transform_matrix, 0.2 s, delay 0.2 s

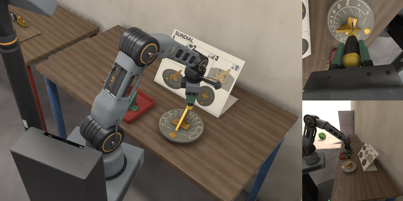R 462 -193 1064, 1 0 -100, -96 -27 -1, 29. Base. Camera -570 -413 1982, 69 27 -67, 39 -92 3
matrix: 0.271 -0.963 0.005 0.462 -0.963 -0.271 0.005 -0.193 -0.003 -0.006 -1.000 1.064; gripper: 0.029
base: 0.000 0.000 0.000

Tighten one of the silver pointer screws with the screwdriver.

matrix: 0.948 -0.318 0.004 0.460 -0.318 -0.948 0.002 -0.194 0.003 -0.004 -1.000 1.063; gripper: 0.000
